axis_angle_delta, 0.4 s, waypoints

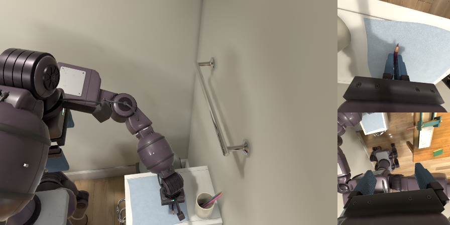R 439 -244 727, 0 0 -100, 0 -100 0, 94. L 695 -74 29, 1 0 -100, -100 -1 -1, 7. Camera 601 -604 1173, 10 68 -73, 99 -14 1

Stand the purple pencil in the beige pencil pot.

right position: 0.0 0.0 0.0
left position: 4.7 -2.1 9.2; rotation: -0.82 -0.40 0.41 24.4; gripper: 0.0
